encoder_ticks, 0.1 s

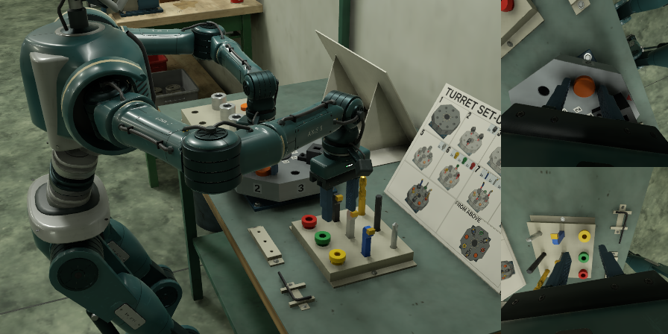R joints 100 74 -102 102 92 -87 103, 429 -401 152, 0 0 -100, -97 -25 0, 50. L joints 84 2 -94 89 84 -86 -48, 391 -80 96, 0 0 -100, -70 72 0, 50. Torso joints 407. Base. Camera -49 -1308 798, 28 84 -47, 94 -34 -4
3187,2888,884,3205,3095,1059,3220,50,3004,2066,978,3059,3005,1073,1501,50,407,0,0,2048

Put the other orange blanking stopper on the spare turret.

3187,2888,884,3206,3095,1059,3220,50,3020,2071,995,3067,3021,1055,1502,54,407,0,0,2048
